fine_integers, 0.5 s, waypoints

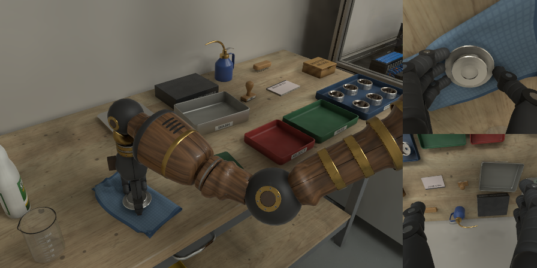R 669 22 1343, 0 0 -100, 0 100 0, 126, tips 0 -75 145, 23 74 147, 0 74 147, -23 74 147. L 560 586 920, 1 0 -100, -93 37 -1, 66, tips 0 42 145, 23 -36 146, 0 -42 146, -23 -35 146. Camera -29 841 1522, 66 -51 -55, -61 -79 1
66912,2170,134291,-4,-31409,6,12610,0,-7531,14509,2303,7363,14674,0,7363,14674,-2303,7363,14674,55959,58612,92015,-17576,25998,-63,6635,0,4181,14467,2303,-3557,14640,0,-4224,14648,-2303,-3495,14647

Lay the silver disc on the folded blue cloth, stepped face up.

66907,2132,134298,-6,-31409,3,12610,0,-7528,14510,2303,7360,14675,0,7360,14675,-2303,7361,14675,55969,58621,92009,-17582,26001,-58,8868,0,5373,14509,2303,-5193,14704,0,-5226,14685,-2303,-5213,14707
